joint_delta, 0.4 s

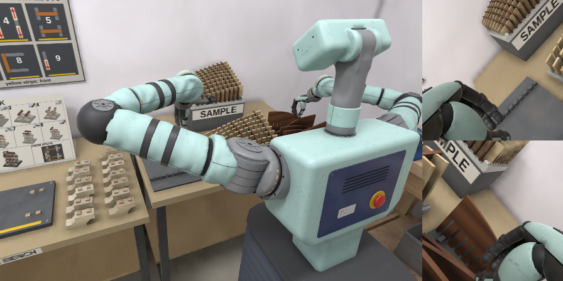R joints 52 84 -41 109 86 -70 59, 540 -344 135, 4 1 -100, 100 6 4, 13, tips 13 27 105, 18 52 106, 3 52 106. L joints 97 90 -74 131 98 -84 93, 461 241 221, 1 0 -100, -100 0 -1, 12, tips 13 -27 105, 18 -51 105, 3 -52 105. Torso joints 232. Base. Camera -317 493 658, 77 -36 -52, -40 -91 4

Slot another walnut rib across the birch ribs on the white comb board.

R491512497496475490559499t500500500i500499500m500500500 L500500500500500500500501t500500500m500500500 B500500500
